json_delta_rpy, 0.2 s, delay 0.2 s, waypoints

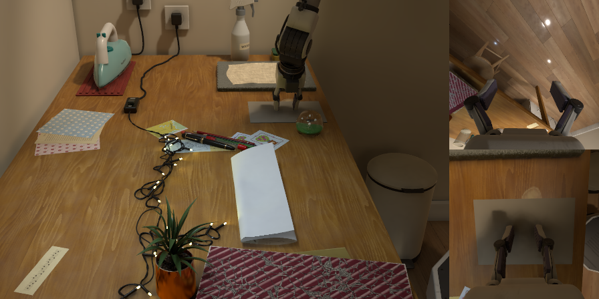R 353 -666 774, -28 -28 -92, -72 69 0, 40. L 681 247 988, 0 0 -100, 0 100 0, 96. Camera 1439 154 1366, -63 -61 -48, -70 72 0

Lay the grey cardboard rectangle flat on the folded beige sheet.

{"right": {"position": {"x": -22.1, "y": 14.3, "z": -5.8}, "rotation": {"roll": -0.1, "pitch": -0.7, "yaw": -0.3}}, "left": {"position": {"x": -1.4, "y": 1.1, "z": 0.8}, "rotation": {"roll": -0.1, "pitch": -0.1, "yaw": 0.0}}}
